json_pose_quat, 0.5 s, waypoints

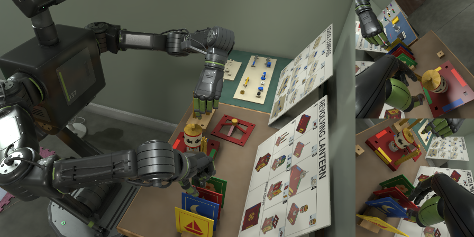R 615 -235 951, 31 0 -95, 0 100 0, 14, tips 14 32 124, 23 62 125, 6 61 125, -10 40 66, -21 39 59. L 538 27 968, 0 0 -100, 0 100 0, 17, tips 15 -25 124, 15 -69 126, 6 -44 74, -10 -40 66, -21 -39 60. Base. Camera 747 -643 1540, -30 70 -65, 92 38 -2
{"right": {"position": [0.615, -0.235, 0.951], "rotation": [0.157, 0.000, 0.988, 0.001], "gripper": 0.014, "thumb": [0.014, 0.032, 0.124], "index": [0.023, 0.062, 0.125], "middle": [0.006, 0.061, 0.125], "ring": [-0.010, 0.040, 0.066], "little": [-0.021, 0.039, 0.059]}, "left": {"position": [0.538, 0.027, 0.968], "rotation": [0.001, 0.001, -1.000, -0.002], "gripper": 0.017, "thumb": [0.015, -0.025, 0.124], "index": [0.015, -0.069, 0.126], "middle": [0.006, -0.044, 0.074], "ring": [-0.010, -0.040, 0.066], "little": [-0.021, -0.039, 0.060]}, "base": [0.000, 0.000, 0.000]}

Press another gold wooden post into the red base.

{"right": {"thumb": [0.015, 0.032, 0.124]}, "left": {"position": [0.470, 0.177, 0.954], "rotation": [0.003, 0.001, -1.000, -0.002], "thumb": [0.015, -0.024, 0.124], "index": [0.015, -0.069, 0.125], "middle": [0.006, -0.043, 0.074], "little": [-0.021, -0.039, 0.059]}}
